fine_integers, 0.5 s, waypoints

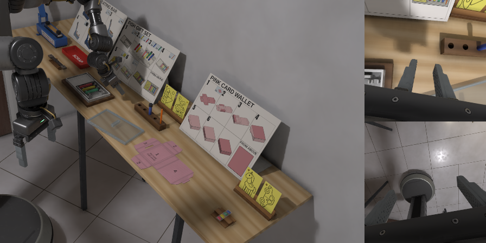R 578 -257 431, 0 0 -100, 0 -100 0, 110. L 374 570 93, 36 39 -85, 80 -60 6, 31. Base. Camera 1199 -946 1226, -25 76 -60, 91 39 11
57763,-25735,43150,31411,2,-9,11000,37421,56981,9298,-25355,-12978,-7631,3052,0,0,0

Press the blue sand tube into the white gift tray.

57786,-25727,43137,31416,9,-9,11000,48418,52751,7944,-19573,-11551,-12667,3052,-3,2,1
